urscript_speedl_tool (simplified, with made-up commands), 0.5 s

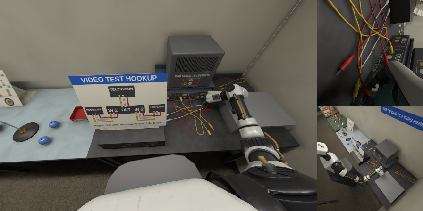R 372 613 519, 10 76 64, -98 18 -5, 1, tips 15 35 124, 16 57 126, 6 44 65, -10 42 58, -22 41 53. Base. Head -9 52. Camera 661, 0 80 60, 100 0 0

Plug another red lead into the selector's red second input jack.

speedl(in_tool([-0.009, -0.001, 0.008, 0.00, 0.00, 0.00]), a=5)
rq_move(255)
set_thumb([0.000, 0.000, 0.000])
set_index([0.000, 0.000, 0.000])
set_middle([0.000, 0.000, 0.000])
set_ring([0.000, 0.000, 0.000])
set_little([0.000, 0.000, 0.000])
set_base([0.000, 0.000, 0.000])
set_head([0.00, 0.00])
